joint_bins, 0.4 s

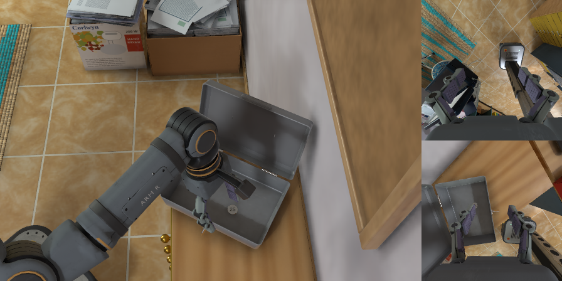R joints 9 45 90 29 -97 84, 462 -511 159, 2 -27 -96, -100 -7 0, 70. L joints -2 134 119 130 -69 22, 402 337 431, 0 0 -100, 0 -100 0, 106. Torso joints 897. Camera 188 -743 998, 38 36 -85, 67 -74 -1

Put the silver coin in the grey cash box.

done
